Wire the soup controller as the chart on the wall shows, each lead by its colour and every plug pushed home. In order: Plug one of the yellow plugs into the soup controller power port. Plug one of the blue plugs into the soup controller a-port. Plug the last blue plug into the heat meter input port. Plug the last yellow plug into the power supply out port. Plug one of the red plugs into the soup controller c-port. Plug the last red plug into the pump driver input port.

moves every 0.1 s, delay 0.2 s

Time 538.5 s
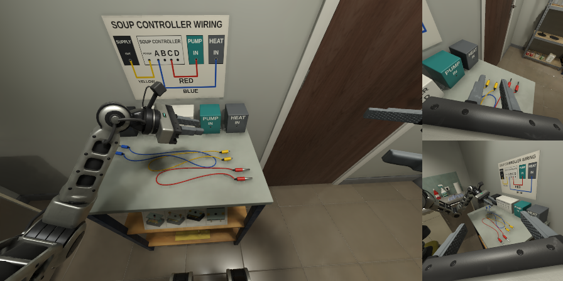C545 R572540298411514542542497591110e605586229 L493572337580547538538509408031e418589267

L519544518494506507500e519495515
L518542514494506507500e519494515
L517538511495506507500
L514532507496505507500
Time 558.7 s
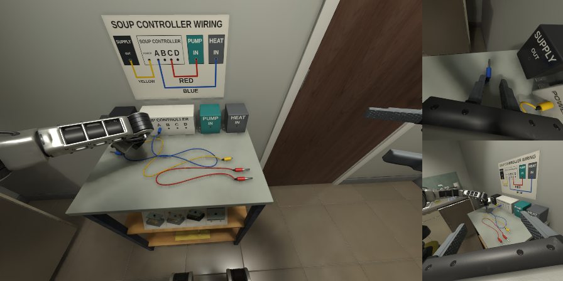C545 R572540298410514542542497591110e605586229 L410604346432570522529498596030e397547285

hold
hold
L500501500500500500500
hold
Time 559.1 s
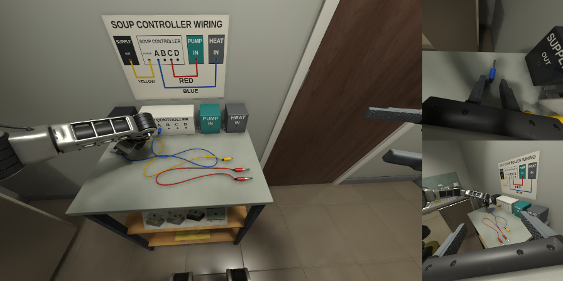C545 R572540298410514542542497591110e605586229 L409607346430570514520500598030e401547288

L499501500
L494505501
L489510502
L487513503
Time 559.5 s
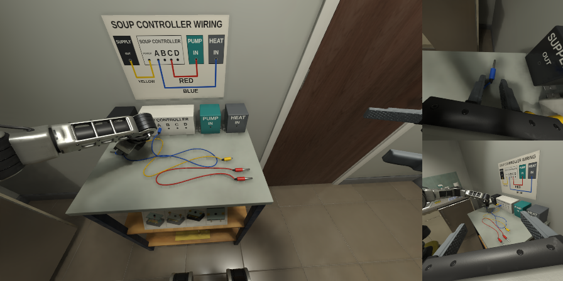C545 R572540298410514542542497591110e605586229 L409607346430570514520500598030e401547288

L488513503
L490510502
L493507501
L495505501
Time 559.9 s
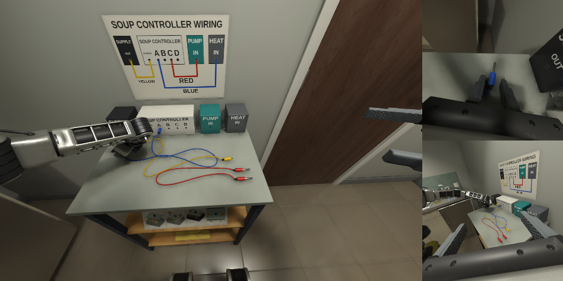C545 R572540298410514542542497591110e605586229 L404612347430570514520500598030e400549287

hold
L499501500
L500500500500500500470
L500500500
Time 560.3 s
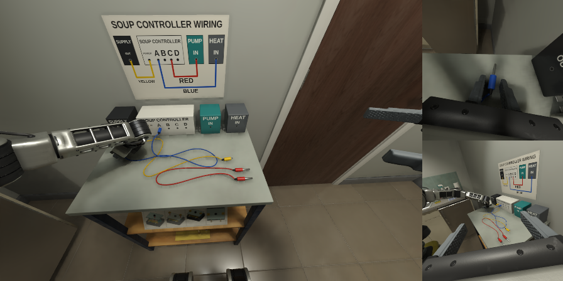C545 R572540298410514542542497591110e605586229 L402614347430570514520500598030e400549286

hold
hold
L500499500
L501492500
L503484500501501500500
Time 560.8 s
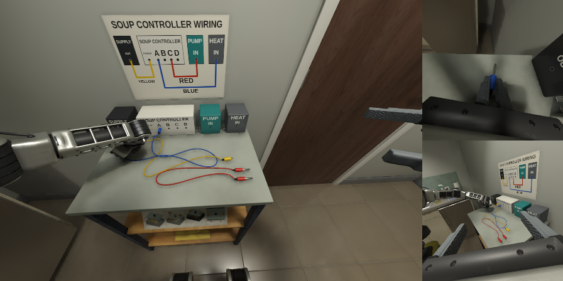C545 R572540298410514542542497591110e605586229 L402614347430570514520500598013e400550286

L508478502502507498500
L511476504503512496500
L512476504503513496500
L511479503503512496500
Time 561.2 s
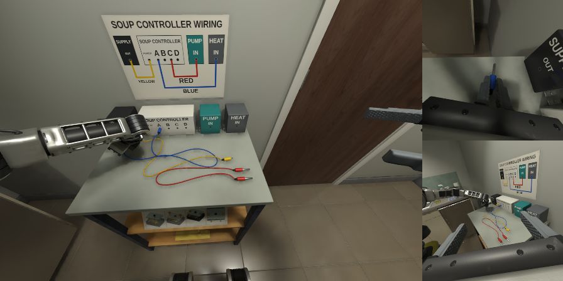C545 R572540298410514542542497591110e605586229 L404607348432571520526498596012e398547285

L507487502502507498500
hold
hold
hold
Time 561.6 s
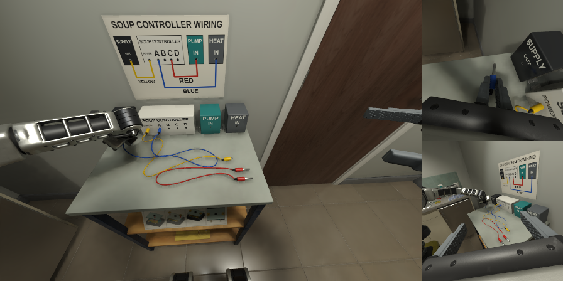C545 R572540298410514542542497591110e605586229 L408600349439573532539493592012e392542282

hold
hold
hold
L500501499
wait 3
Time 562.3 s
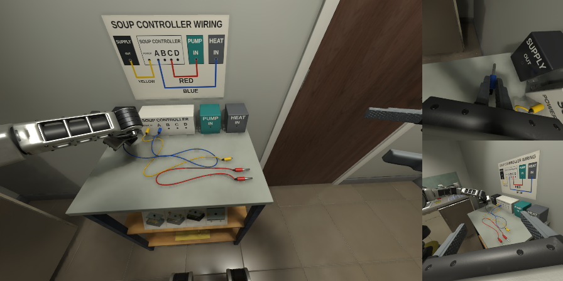C545 R572540298410514542542497591110e605586229 L408600349439572532539493592012e393542282

L517495501501504498500
L534490502502509497500
L547487503503511497500
L551488504503512497500e515497514
L555490504503513496500e517497515
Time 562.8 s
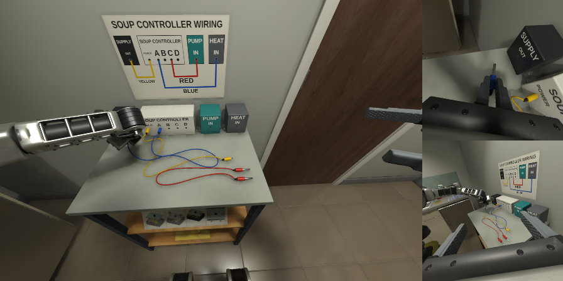C545 R572540298410514542542497591110e605586229 L415598349443573536544491589012e394542283

L556493504504513496500e519499515
L556495505504513496500e522500516
L555496506503513496500
L555497506503513496500
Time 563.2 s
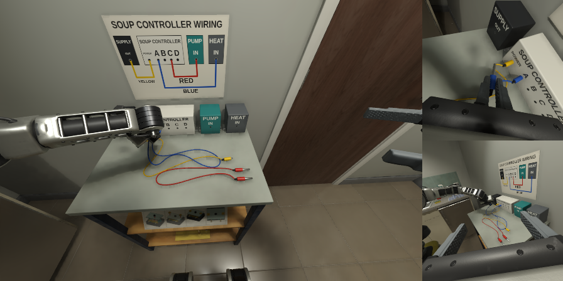C545 R572540298410514542542497591110e605586229 L438594351454574550559484579012e401542289

L556498506504513496500
L556500506504513496500
L556501507503513496500
L556502507503513496500e531503511
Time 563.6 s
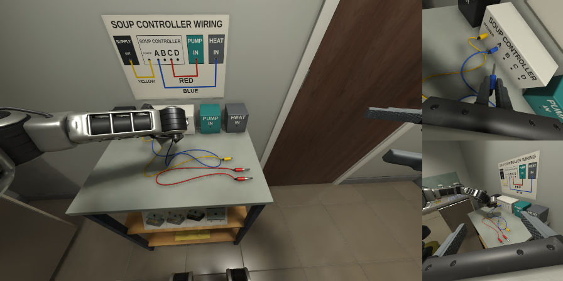C545 R572540298410514542542497591110e605586229 L462592354469573561572476565012e412543295

L556502506504513496500e530503509
L556503506504513496500e530505507
L556505507503513496500e532505506
L556506507503513496500
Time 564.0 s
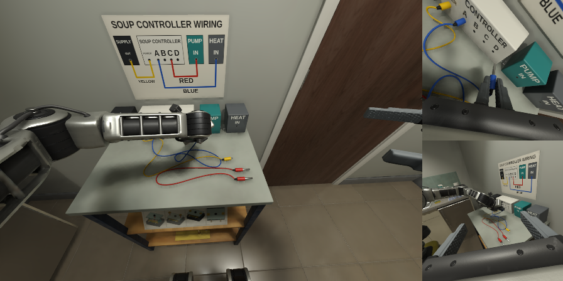C545 R572540298411514542542497591110e605586229 L486593357486571569582469549012e425545300

L555508507504513495500
L554511508504513495500
L551513509504513496500
L542514512504513496500
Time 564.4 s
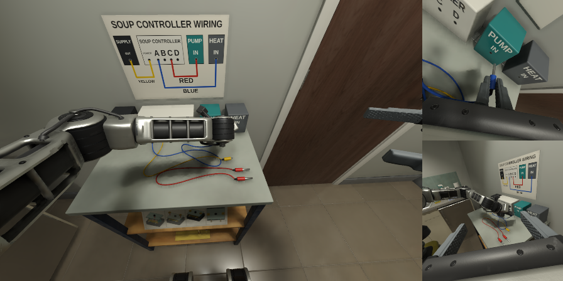C545 R572540298410514542542497591110e605586229 L510596360503568573587462531012e439548302

L531514515504513496500
L518513517503512496500
L507511516502510497500
L501507511502506498500e498500500
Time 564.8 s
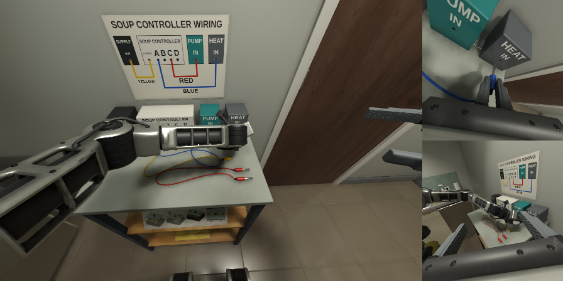C545 R572540298410514542542497591110e605586229 L529601365521563575589456512012e450552301

hold
hold
hold
hold
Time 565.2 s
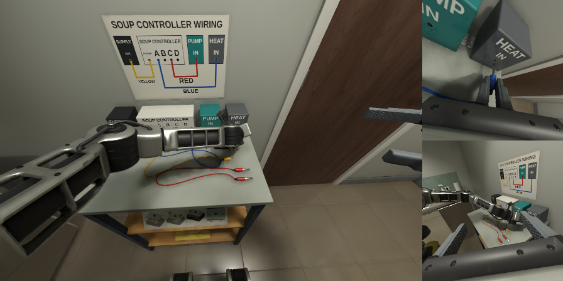C545 R572540298410514542542497591110e605586229 L531604369530560574588453502012e451553300

hold
L499500503
L499500506499501500500
L500500507
L500500507
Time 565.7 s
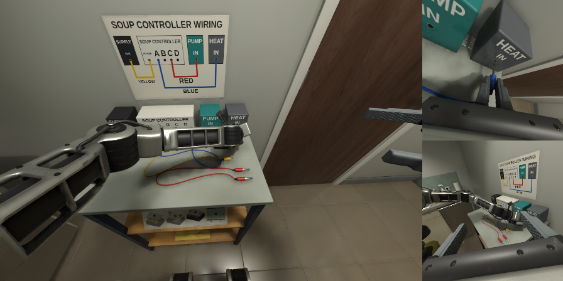C545 R572540298410514542542497591110e605586229 L531605370530560574588453502012e451553300

L499500509
L499500510
L499500513
L499500514
